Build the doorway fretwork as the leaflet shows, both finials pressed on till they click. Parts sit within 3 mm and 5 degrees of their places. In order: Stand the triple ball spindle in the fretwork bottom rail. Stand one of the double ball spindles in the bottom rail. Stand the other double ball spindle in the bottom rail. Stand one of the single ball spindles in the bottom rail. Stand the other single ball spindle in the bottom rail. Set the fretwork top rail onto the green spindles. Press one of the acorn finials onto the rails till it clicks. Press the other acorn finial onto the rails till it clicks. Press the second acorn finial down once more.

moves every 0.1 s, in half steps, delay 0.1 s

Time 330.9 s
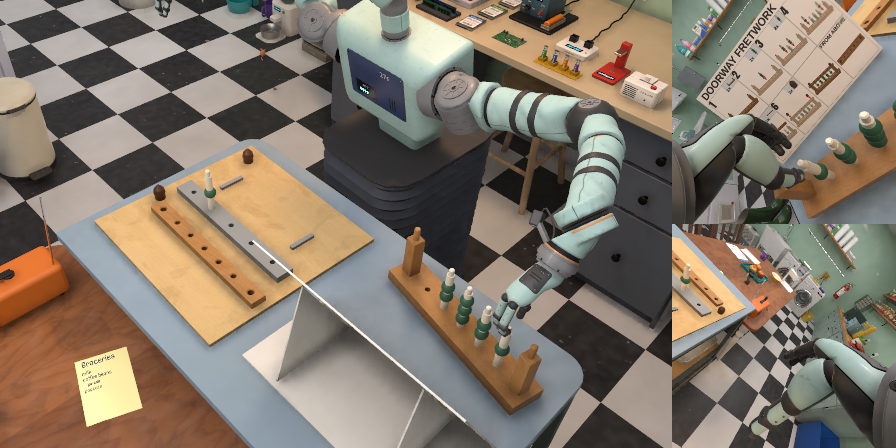C544 R419680615500600501424501435081t513490603i518589604m503590605e477651691 L579714415501600500579499561030t512482605i518439606m503440605e624673496

L473456523
L458470534
L448482543
L444490545
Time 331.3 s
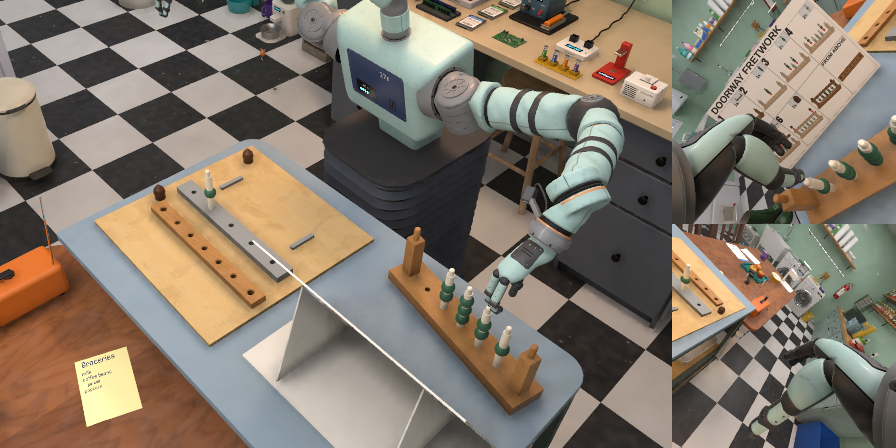C544 R419680615500600501424501435081t513490603i518589604m503590605e477651691 L573705420501600500579499561030t512482605i518439606m503440605e624672497

L442494547
L440496549
L437496551
L433496552
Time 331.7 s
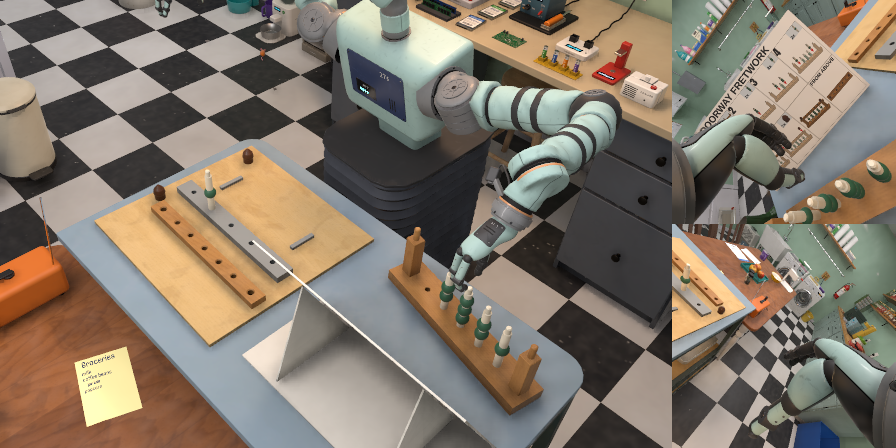C544 R419680615500600501424501435081t513490603i518589604m503590605e477651691 L560704430501600500579499561030t512482605i518439606m503440605e625671499

L431496550502502502500
L431496550
L429498554
L429498558
